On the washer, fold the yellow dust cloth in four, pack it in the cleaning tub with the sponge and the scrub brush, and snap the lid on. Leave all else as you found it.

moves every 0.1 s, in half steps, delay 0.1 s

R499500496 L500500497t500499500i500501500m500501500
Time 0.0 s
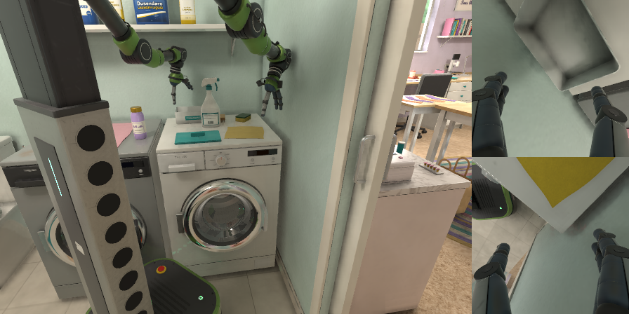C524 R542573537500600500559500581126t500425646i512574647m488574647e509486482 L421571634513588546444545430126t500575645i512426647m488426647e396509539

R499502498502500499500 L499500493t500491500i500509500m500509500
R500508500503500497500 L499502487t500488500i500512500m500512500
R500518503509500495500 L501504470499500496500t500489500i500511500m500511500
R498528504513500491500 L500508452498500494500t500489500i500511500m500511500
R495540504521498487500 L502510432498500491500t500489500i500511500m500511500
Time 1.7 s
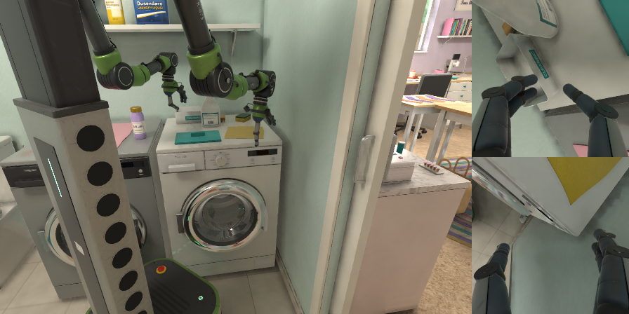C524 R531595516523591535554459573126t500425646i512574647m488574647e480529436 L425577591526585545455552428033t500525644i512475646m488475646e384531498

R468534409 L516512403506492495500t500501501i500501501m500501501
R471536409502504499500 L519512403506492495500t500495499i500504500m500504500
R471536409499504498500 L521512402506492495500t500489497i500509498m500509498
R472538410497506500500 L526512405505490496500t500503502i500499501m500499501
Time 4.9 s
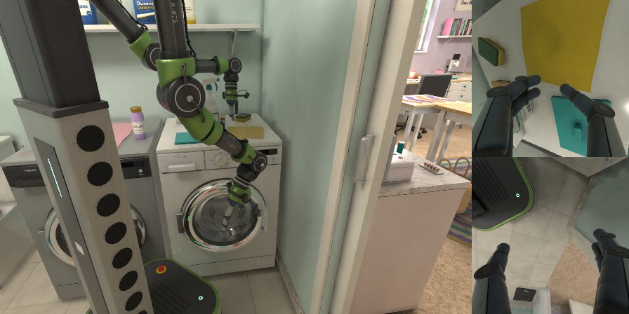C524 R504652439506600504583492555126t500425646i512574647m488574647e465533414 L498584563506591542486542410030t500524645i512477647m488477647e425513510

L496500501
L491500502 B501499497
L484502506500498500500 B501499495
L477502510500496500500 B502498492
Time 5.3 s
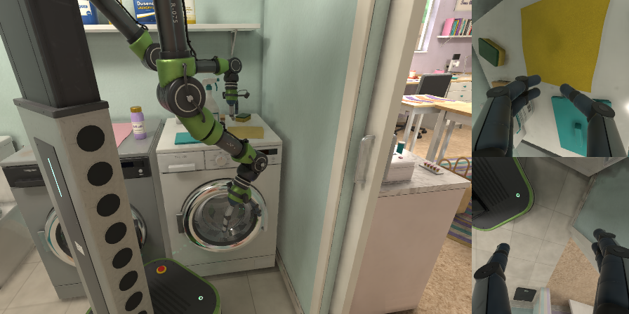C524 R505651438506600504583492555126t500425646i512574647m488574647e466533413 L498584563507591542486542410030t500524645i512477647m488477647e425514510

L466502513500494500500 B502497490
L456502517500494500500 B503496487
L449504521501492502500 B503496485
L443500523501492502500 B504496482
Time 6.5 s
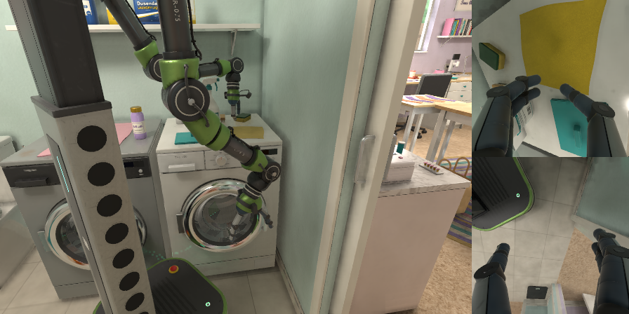C524 R513651423507600503591492540126t500425646i512574647m488574647e470533404 L500584562507591541485542410030t500524645i512477647m488477647e427524507

L418504534501488502500 B505494476
L420502533500488500500 B505494477
L423502533500488500500 B505494479
L427504532500488500500 B504495480
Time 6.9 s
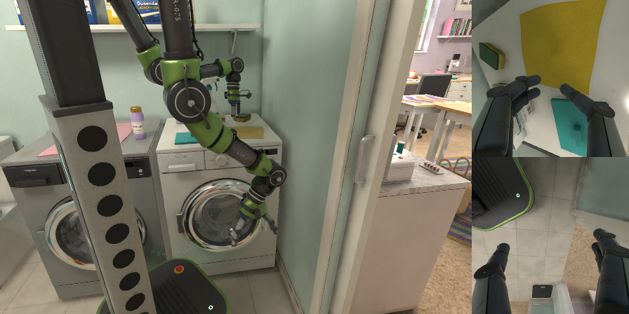C524 R515651416507600502594492534126t500425646i512574647m488574647e471533401 L500584562507591541485542411030t500524645i512477647m488477647e428526505

L433504529500488500500 B504495481
L437504526500490500500 B504496483
L446502523500492500500 B504496486
L453504520501492502500 B503497488
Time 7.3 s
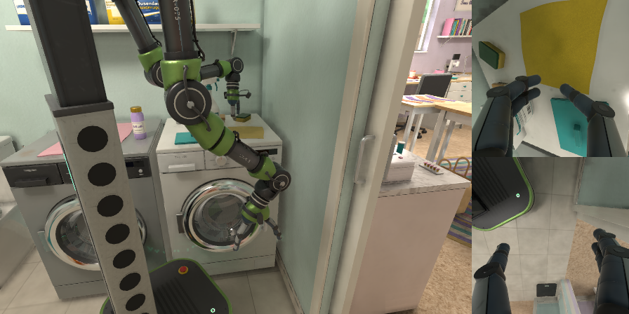C524 R517651411507600502595492530126t500425646i512574647m488574647e472533398 L500584562507591541485542410030t500524645i512477647m488477647e429528503

L460504519 B502497490
L469502514 B501498492
L478502508500496500500 B501499495
L484502503
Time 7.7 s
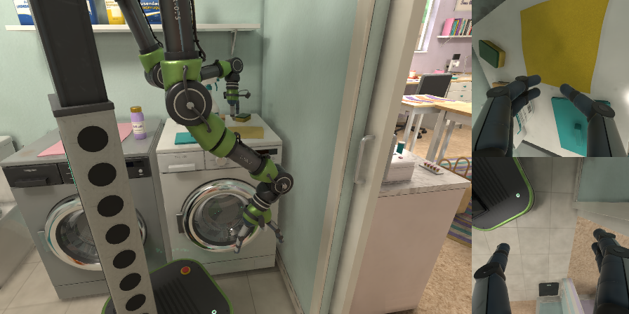C524 R518651408507600502596493527126t500425646i512574647m488574647e473533396 L499584562506591542486542411030t500524645i512477647m488477647e430529502

L489504502 B501500499
L486504502 B502499498
L483504502 B504499497
L477504501500498500500 B505499495
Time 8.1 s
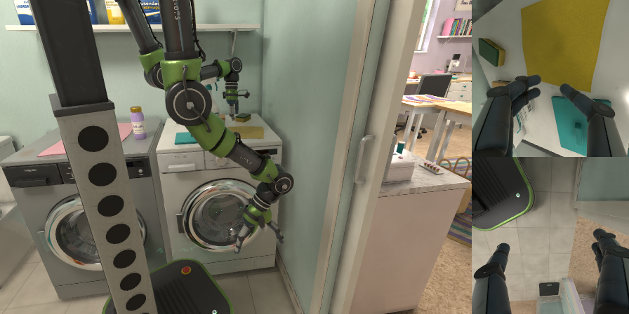C524 R518651408507600502596492527126t500425646i512574647m488574647e473533396 L498584563506591542486542410030t500524645i512477647m488477647e430529502

L470504502500496500500 B506498493
L460504503 B507498491
L452504502500494500500 B509497490
L447504504500494500500 B511497489
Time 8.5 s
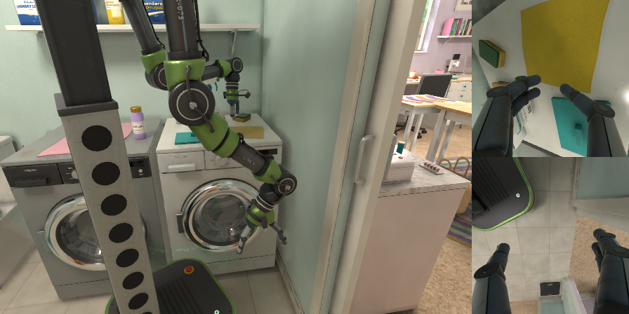C524 R521651407507600502597492524126t500425646i512574647m488574647e475533396 L499584563507591541485542410030t500524645i512477647m488477647e431530501

L441502506500492500500 B512497488
L436504506500492500500 B512497486
L429504507501492502500 B513496485
L422504505501492502500 B514495484
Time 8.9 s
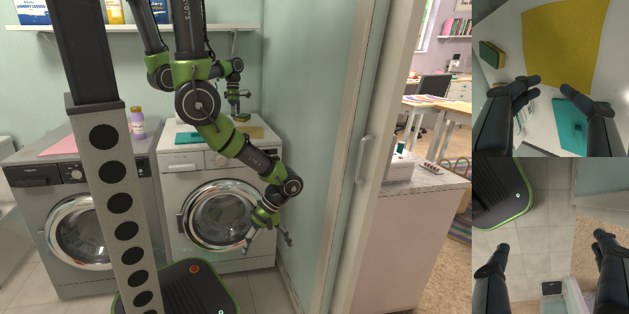C524 R525651405507600501598492520126t500425646i512574647m488574647e479533396 L500584563507591541486542410030t500524645i512477647m488477647e433532500

L419502504501492502500 B515495483
L416504507500490500500 B516496483
L413504507500490500500 B516496482
L410504510500490500500 B516495482
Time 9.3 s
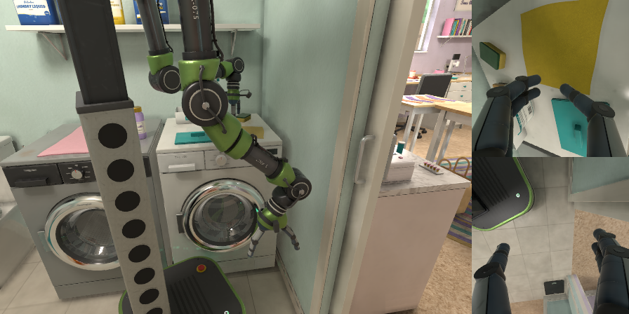C524 R531651402507600501599493515126t500425646i512574647m488574647e484533396 L501584563507591541485542410030t500524645i512477647m488477647e436533497

L409504508500490500500 B516495482
L409502505501490502500 B517495482
L409504505501490502500 B517495481
L410504507501490502500 B516495482
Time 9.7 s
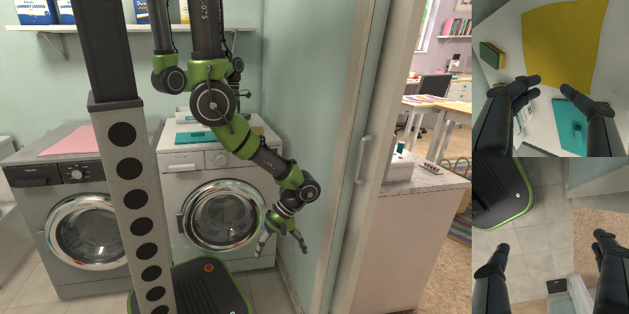C524 R536651398508600500599492509126t500425646i512574647m488574647e489533395 L501584562507591542485542411030t500524645i512477647m488477647e440533493

L412504508500490500500 B516495482
L413504507500490500500 B516495483
L417504506500490500500 B515496483
L423504506501490502500 B514496484
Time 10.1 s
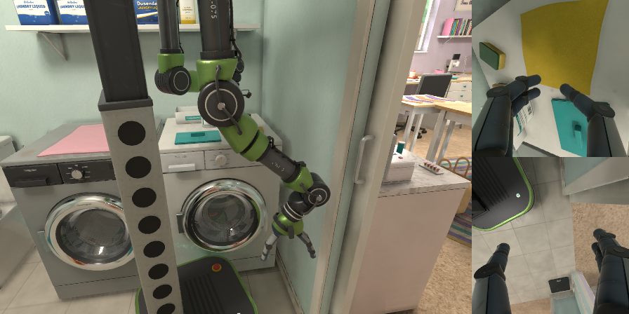C524 R540651395508600500600492505126t500425646i512574647m488574647e493533394 L501584562507591541485542410030t500524645i512477647m488477647e445532488

L423504506501492502500 B513496485
L429504507501492502500 B512496487
L435504504500492500500 B511497488
L441502506 B510497489
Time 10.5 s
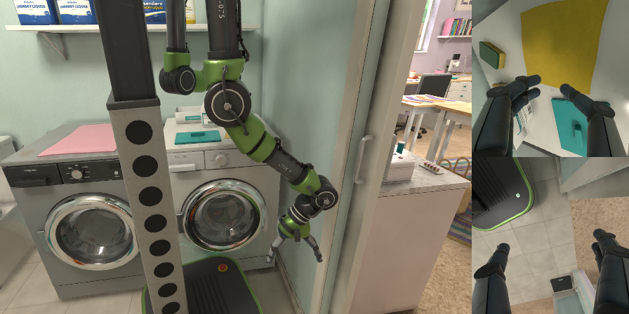C524 R544651392508600500600492501126t500425646i512574647m488574647e497533393 L500584562507591542485542410030t500524645i512477647m488477647e450532484

L449504505500494500500 B509498490
L456504504 B508498492
L462504502501496502500 B506498493
L470504502501496502500 B504499495
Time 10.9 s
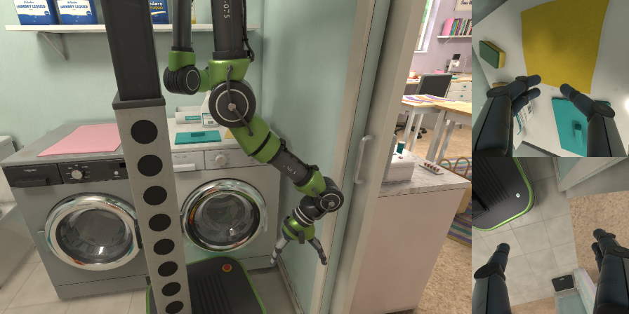C524 R546651391507600500600492499126t500425646i512574647m488574647e499533392 L499584563507591541485542410030t500524645i512477647m488477647e454531481

L477504501 B503499496
L484504500500498500500
hold
hold
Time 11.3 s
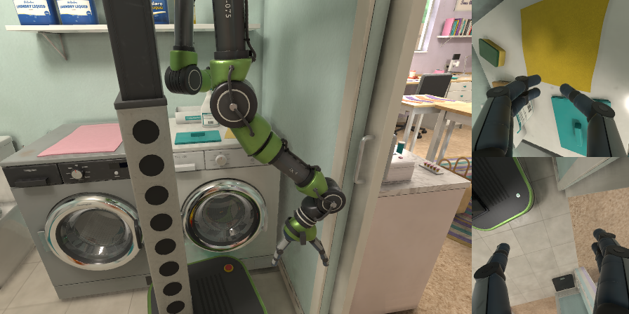C524 R546651390508600500600492498126t500425646i512574647m488574647e500533392 L498584562506591542486542410030t500524645i512477647m488477647e455531480

hold
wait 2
R500502500 L500502500
R500496500e497494500 L500504500
R500488500e498484501 Le500484500
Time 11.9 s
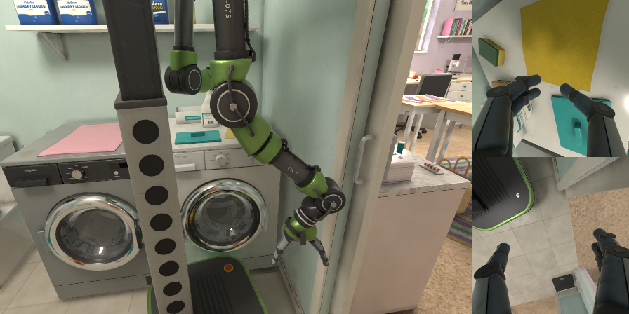C524 R546651390508600500600492498126t500425646i512574647m488574647e500533392 L498584562506591542486542410030t500524645i512477647m488477647e455531480

R500476500e500472500 Le499472498
R500468500e500462500 Le499462498
R500462500e500458500 Le500458500
R499462498e500458500 L499504498e500458500
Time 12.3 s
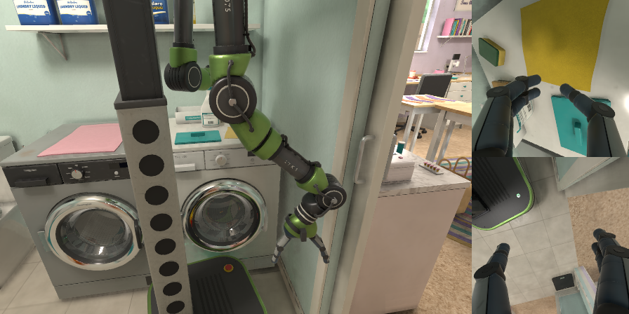C524 R546647390508600500600492498126t500425646i512574647m488574647e499528392 L498584563506591542486542410030t500524645i512477647m488477647e455526480

R499468498e500462500 L499502498e500462500
R499478498e500472500 Le500472500
hold
hold
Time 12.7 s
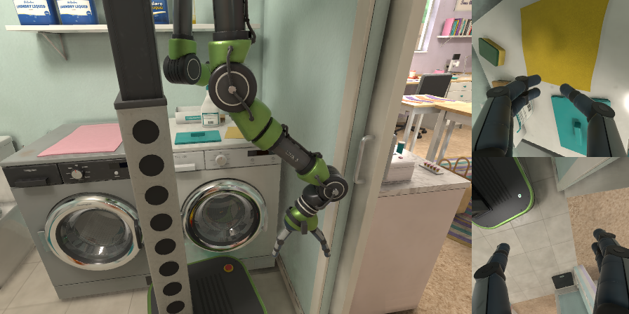C524 R546641390508600500600492498126t500425646i512574647m488574647e500523392 L498584562506591542486542410030t500524645i512477647m488477647e455521480

hold
hold
L502506506t500502500i500498500m500498500
L506510513497498500500
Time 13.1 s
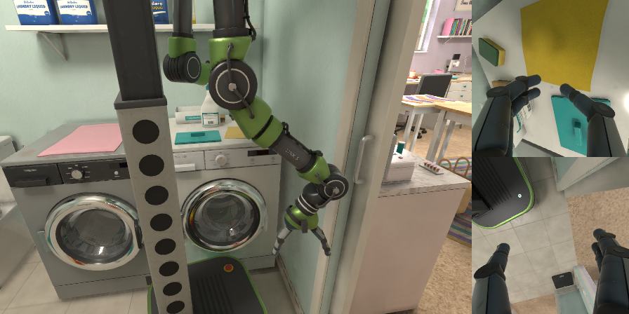C524 R546641390508600500600492498126t500425646i512574647m488574647e500523392 L498584562506591542486542410030t500524645i512477647m488477647e455521480

L515516527493498501500t500502500
L523524538490496501500
L530532553486496502500
L536538562484494503500
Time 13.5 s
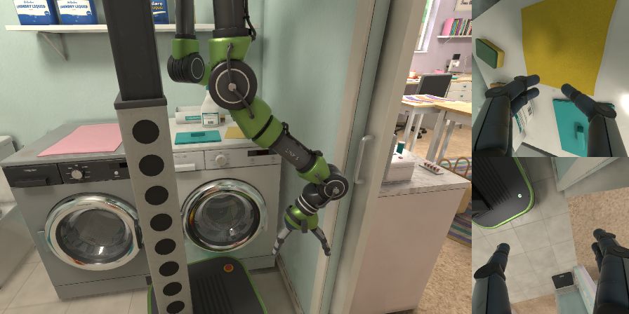C524 R546641390508600500600492498126t500425646i512574647m488574647e500523392 L501587567505592538487538408034t500526645i512475647m488475647e460522487

L538540568483494502500
L539540569483492502500
L541540571482492500500
L541542571480492501500
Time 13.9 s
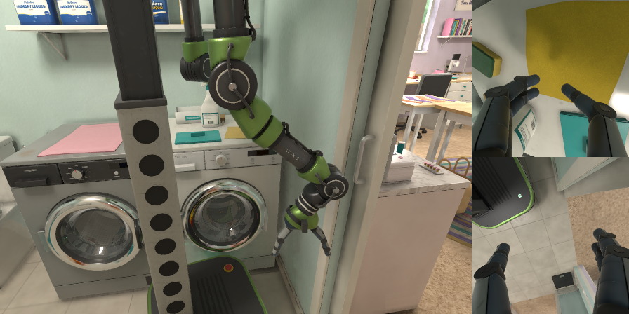C524 R546641390508600500600492498126t500425646i512574647m488574647e500523392 L507593578503596529490529405034t500526645i512475647m488475647e468523503

L537546566476494503500
L531550560470496502500
L520548547467498502500
L509542532469498501500
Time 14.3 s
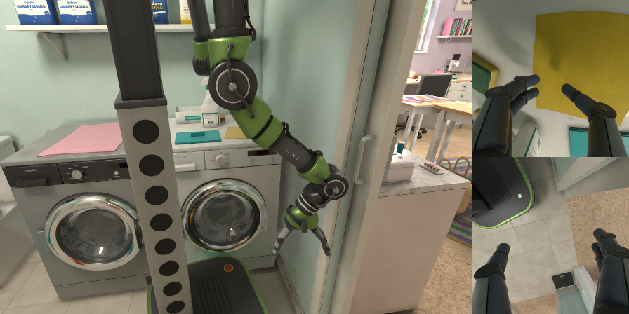C524 R546641390508600500600492498126t500425646i512574647m488574647e500523392 L512600587501599515493515401034t500526645i512475647m488475647e477519522

L503532519474498501500
L499522508482500500500
L500514503
hold
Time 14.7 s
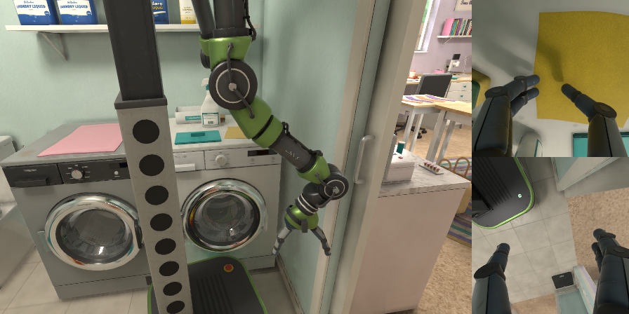C524 R546641390508600499600492498126t500425646i512574647m488574647e500523392 L513604589500600503493503400034t500526645i512475647m488475647e481514533

hold
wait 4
L499506498
hold
L499506498
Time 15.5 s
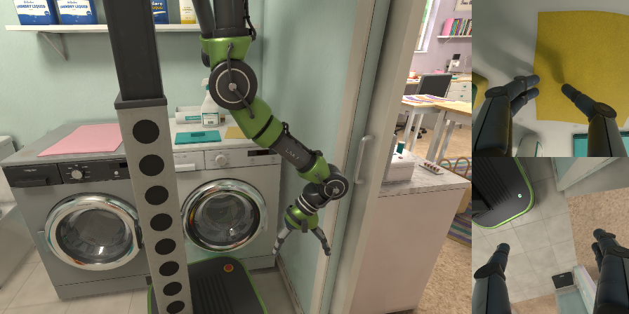C524 R546641390508600499600492498126t500425646i512574647m488574647e500523392 L513604589500600503493503400034t500526645i512475647m488475647e481513534

L499506498
hold
hold
hold
hold
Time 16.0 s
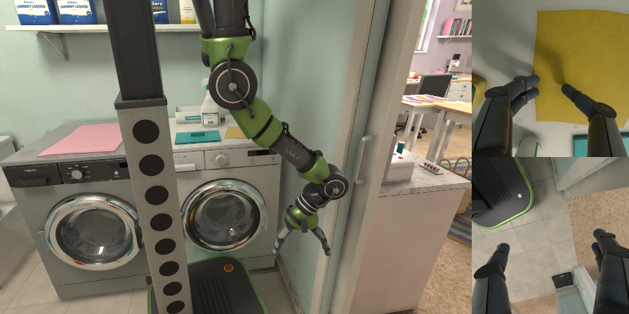C524 R546641390508600499600492498126t500425646i512574647m488574647e500523392 L513605589500600503493503400034t500526645i512475647m488475647e481513534

L500506500
L500508500498500501500
L500510503497500500500
L500510503
L500510503497500500500
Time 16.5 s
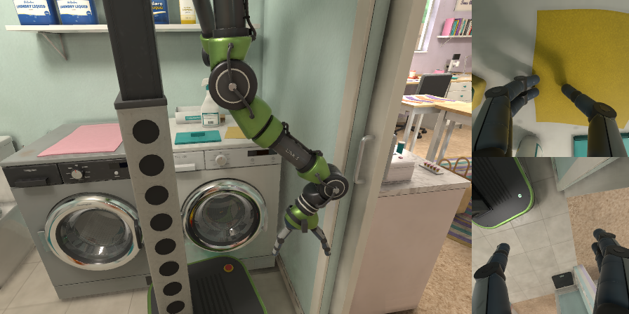C524 R546641390508600499600492498126t500425646i512574647m488574647e500523392 L513606590500600502493502400034t500526645i512475647m488475647e482512536

hold
L500508500497500500500
hold
hold
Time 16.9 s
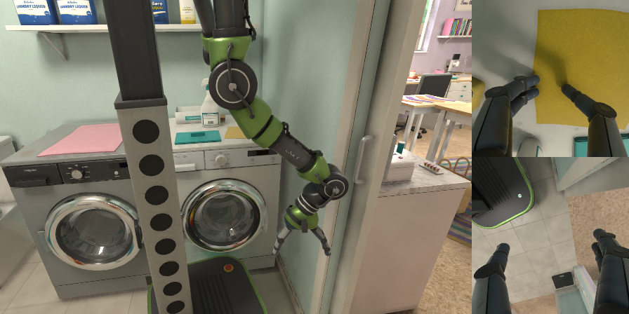C524 R546641390508600499600492498126t500425646i512574647m488574647e500523392 L513606590500600500493500400034t500526645i512475647m488475647e483511537

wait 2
Lt500496500i500504500m500504500
L499506498i500505500m500505500
Lt500495500
Lt500495500i500505500m500505500
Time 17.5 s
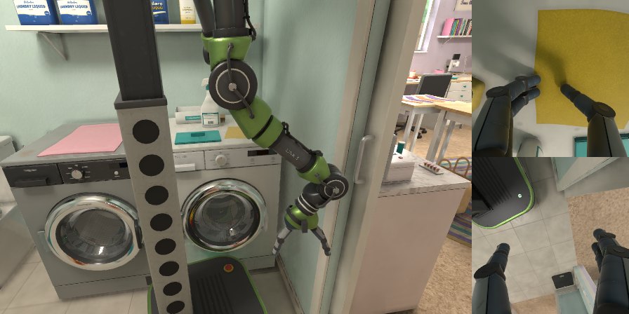C524 R546641390508600499600492498126t500425646i512574647m488574647e500523392 L513606590500600500493500400027t500523645i512479646m488479646e483511538

Li500505500m500505500
Lt500495500i500505500
Lt500495500i500505500m500505500
Lt500495500i500505500m500505500
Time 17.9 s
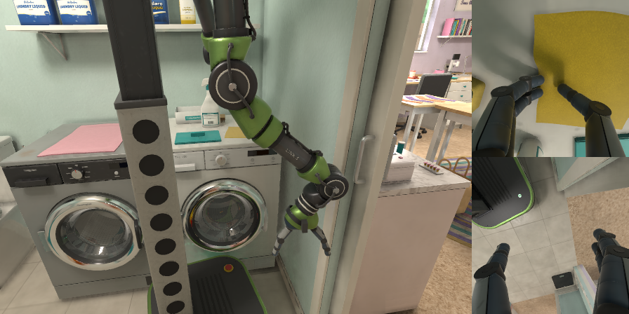C524 R546641390508600499600492498126t500425646i512574647m488574647e500523392 L513606590500600500493500400019t500519645i512483647m488482647e483511538

Lt500495500i500505500m500505500
Lt500495500i500505500m500505500
Lt500494500i500505500m500506500
Lt500494500i500505500m500506500
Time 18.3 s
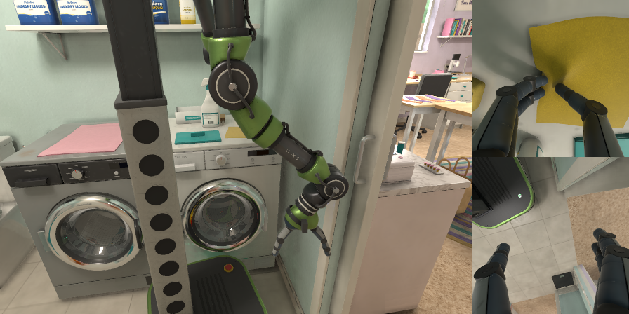C524 R546641390508600500600492498126t500425646i512574647m488574647e500523392 L513606590500600500493500400010t500515646i512489647m488486647e483511538

Lt500493499i500505500m500506499
Lt500493499i500505500m500507499
Lt500493499i500504500m500507499
Lt500494500i500505500
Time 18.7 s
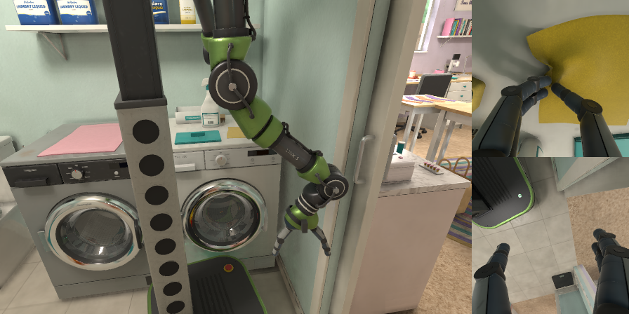C524 R546641390508600499600492498126t500425646i512574647m488574647e500523392 L513606590501600500493500400000t500508646i512494647m488492647e483511538

Lt500494500i500506500m500506500
Lt500494499
Lt500496498i500502499m500501499
Lt500491496i500506497m500505498
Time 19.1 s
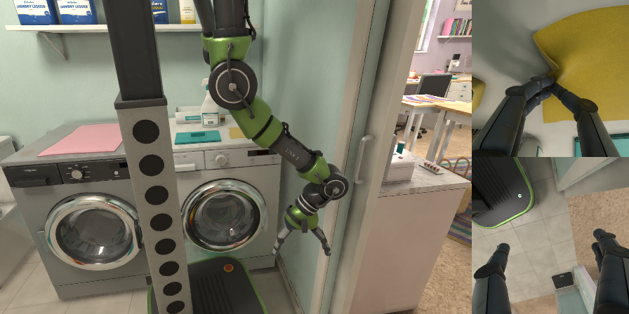C524 R546641390508600500600492498126t500425646i512574647m488574647e500523392 L513606590501600500493500400000t500506647i512497648m488496647e483511538

Lt500484492i500512494m500511495
Lt500476486i500518490m500517491
L497506497t500473483i500522488m500521489
L499502496503498500500
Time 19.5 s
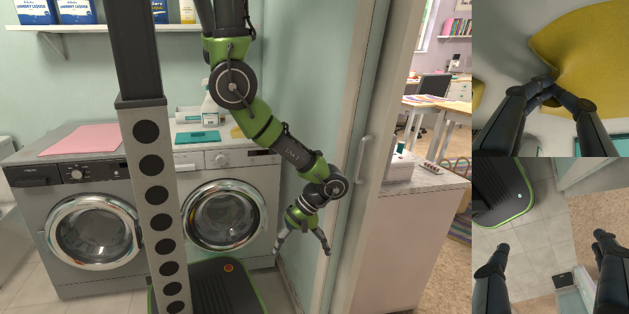C524 R546641390508600499600492498126t500425646i512574647m488574647e500523392 L513606590501600500493500400000t500502645i512498646m488498646e483511538

L498498494506498500500
L498492491508496501500
L499486490510496499500
L499484487510496499500
